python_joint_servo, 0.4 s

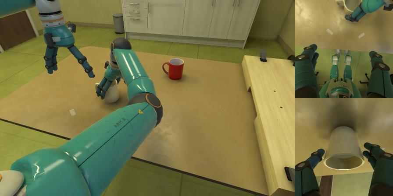R joints 93 34 -39 62 -106 83 52, 665 -42 783, 10 41 -91, -97 23 0, 99, tips 0 -59 145, 12 58 147, -12 57 147. L joints 126 38 -66 85 -81 103 -14, 507 -9 960, 0 0 -100, 0 -100 0, 126, tips 0 75 145, 12 -74 147, -12 -74 147. Torso joints 356. Camera 105 -394 1239, 74 23 -63, 27 -96 -2
right.servo_j([1.618, 0.591, -0.683, 1.086, -1.851, 1.447, 0.900])
right.gripper.move(0.099)
right.move_thumb(0.000, -0.059, 0.145)
right.move_index(0.012, 0.058, 0.147)
right.move_middle(-0.012, 0.057, 0.147)
left.servo_j([2.193, 0.670, -1.145, 1.479, -1.406, 1.797, -0.240])
left.gripper.move(0.126)
left.move_thumb(0.000, 0.075, 0.145)
left.move_index(0.012, -0.074, 0.147)
left.move_middle(-0.012, -0.074, 0.147)
torso.move(0.356)

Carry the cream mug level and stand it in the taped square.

right.servo_j([1.673, 0.642, -0.658, 1.139, -1.804, 1.532, 0.935])
right.gripper.move(0.126)
right.move_thumb(0.000, -0.072, 0.146)
right.move_index(0.012, 0.071, 0.147)
right.move_middle(-0.012, 0.071, 0.147)
